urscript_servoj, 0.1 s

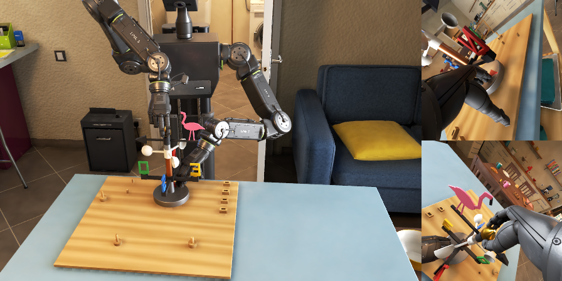R joints 146 11 -141 112 95 -40 88, 511 -51 261, -2 -1 -100, 100 2 -2, 26, tips 13 20 104, 21 59 105, 5 59 105, -8 34 54, -18 32 49. L joints 29 30 -51 117 33 -63 7, 450 12 38, 15 -7 -99, -59 79 -15, 81, tips 13 10 103, 18 -89 104, 3 -90 106, -11 -90 102, -24 -88 86. Torso joints 721. Base. Camera 1603 70 797, -88 1 -47, 3 100 -2
servoj([2.5406, 0.1988, -2.4663, 1.9468, 1.6553, -0.6922, 1.5319]) # right
rq_move(172) # right
set_thumb([0.013, 0.020, 0.104]) # right
set_index([0.021, 0.059, 0.105]) # right
set_middle([0.005, 0.059, 0.105]) # right
set_ring([-0.008, 0.034, 0.054]) # right
set_little([-0.018, 0.032, 0.049]) # right
servoj([0.4983, 0.5292, -0.8856, 2.0500, 0.5827, -1.1067, 0.1222]) # left
rq_move(0) # left
set_thumb([0.013, 0.010, 0.103]) # left
set_index([0.018, -0.089, 0.104]) # left
set_middle([0.003, -0.090, 0.106]) # left
set_ring([-0.011, -0.090, 0.102]) # left
set_little([-0.024, -0.088, 0.086]) # left
set_torso([0.721])
set_base([0.000, 0.000, 0.0000])

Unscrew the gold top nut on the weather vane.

servoj([2.4804, 0.1449, -2.3709, 1.8868, 1.6711, -0.9912, 1.8770]) # right
rq_move(178) # right
set_thumb([0.014, 0.020, 0.104]) # right
set_index([0.020, 0.058, 0.105]) # right
set_middle([0.006, 0.059, 0.105]) # right
set_ring([-0.008, 0.034, 0.055]) # right
set_little([-0.017, 0.032, 0.050]) # right
servoj([0.5023, 0.5236, -0.8913, 2.0311, 0.5907, -1.1184, 0.1207]) # left
rq_move(25) # left
set_middle([0.003, -0.081, 0.108]) # left
set_base([0.000, 0.000, 0.0003])
